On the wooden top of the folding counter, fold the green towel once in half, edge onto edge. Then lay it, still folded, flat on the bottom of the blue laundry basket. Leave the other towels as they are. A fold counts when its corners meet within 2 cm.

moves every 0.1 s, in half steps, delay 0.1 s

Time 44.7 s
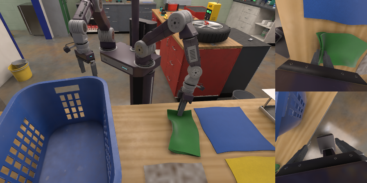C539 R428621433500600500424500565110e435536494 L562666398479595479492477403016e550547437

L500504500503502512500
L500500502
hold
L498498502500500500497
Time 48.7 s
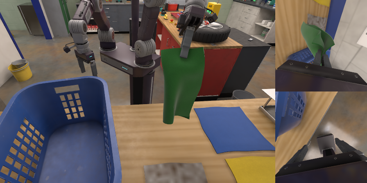C539 R428621433500600500424500565110e435536494 L533554365475568431499429430006e517523466

L413410491484496503500
L411412491484498501500
L407414490484498501500
L403422488484496501500
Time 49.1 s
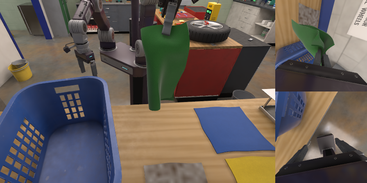C539 R428621433500600500424500565110e435536494 L515535363477561424502422438006e513522470

L394436485486496501500
L386448481486498501500
L382466476486500501500
L379480474486500501500
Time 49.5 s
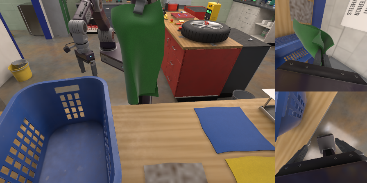C539 R428621433500600500424500565110e435536494 L492523359480553418504417445006e510522467

L377492472486500501500
L375498472488500501500
L375500472488502501500
L377502470488502501500
